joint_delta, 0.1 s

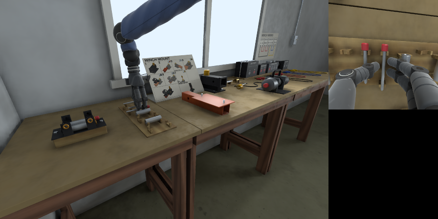R joints 101 1 -124 60 -69 30 -42, 920 39 37, -11 -2 -99, -98 -19 11, 17, tips 0 -21 176, 15 19 178, -15 19 178. Torso joints 706. Camera 177 155 311, 88 -30 -37, -34 -94 -5

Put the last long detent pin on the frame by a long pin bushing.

R499501500501502497501490t500504500i500494500m500494500
